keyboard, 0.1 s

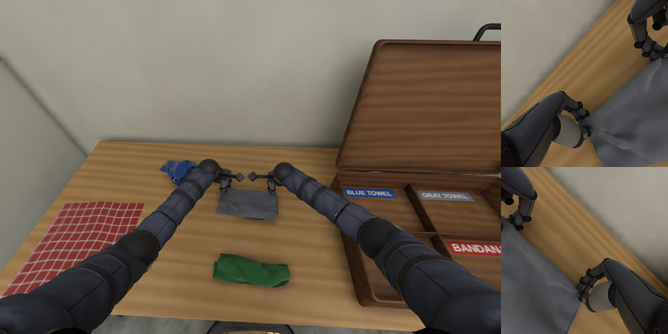R 91 726 474, 1 98 -17, -4 17 98, 0, tips 15 41 123, 23 54 125, 6 54 125, -10 43 56, -22 41 51. L -107 733 490, -4 98 -17, -23 -18 -96, 1, tips 16 -38 123, 23 -53 124, 6 -53 125, -10 -43 56, -22 -42 51. Base. Head 0 50. Camera 771, 0 77 64, 100 0 0

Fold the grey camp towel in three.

L> r1 w1 x1
